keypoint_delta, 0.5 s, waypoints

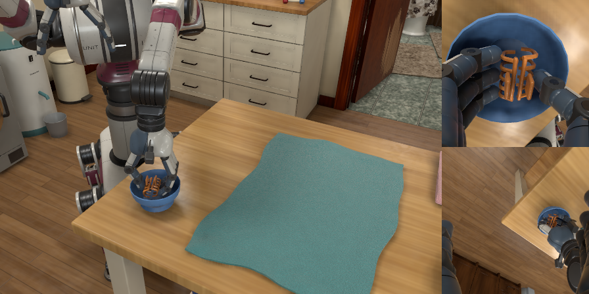R -318 314 879, 0 100 0, 96 0 27, 126, tips 0 -75 145, 23 74 147, 0 74 147, -23 74 147. L -156 594 736, -6 99 -10, -100 -6 -1, 30, tips 0 25 145, 23 -22 147, 0 -23 146, -23 -23 146. Camera 643, 0 56 83, 100 0 0

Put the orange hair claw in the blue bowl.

R500500500 L500511500515501500485499500t500491498i500505498m500505498r500504499
